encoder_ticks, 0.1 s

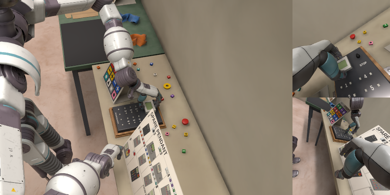R joints 31 90 -74 133 49 -16 3, 307 -293 876, 4 5 -100, 58 81 6, 70, tips 21 13 153, 30 103 155, 6 104 155. L joints 84 32 -118 112 24 -69 107, 567 36 838, 1 0 -100, -100 -1 -1, 49, tips 21 -22 153, 30 -91 154, 6 -92 154. Torso joints 569. Base. Camera 275 -1005 2094, 17 65 -74, 97 -24 1
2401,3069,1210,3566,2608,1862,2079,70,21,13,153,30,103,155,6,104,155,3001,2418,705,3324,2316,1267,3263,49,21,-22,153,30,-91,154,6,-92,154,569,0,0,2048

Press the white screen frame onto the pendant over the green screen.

2405,3071,1214,3568,2611,1861,2078,70,21,13,153,30,103,155,6,104,155,3000,2419,705,3325,2306,1264,3263,35,25,-62,142,30,-67,148,7,-79,151,567,0,0,2048
